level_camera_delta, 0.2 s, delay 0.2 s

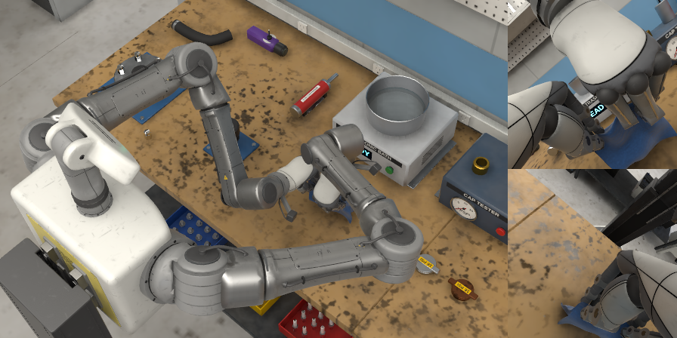R 107 1584 1061, 26 90 35, -64 43 -64, 1, tips 16 37 134, 24 54 136, 7 55 136, -12 53 132. L 44 1582 1124, 28 90 32, -64 43 -64, 0, tips 17 -39 135, 25 -53 135, 7 -54 136, -11 -51 131. Camera 2597, -6 80 60, 100 7 0

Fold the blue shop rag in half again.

R459555447503500498499t502518494i498491496m499494497r500499499 L458557447504500498500t502480493i498510496m499505498r500499500
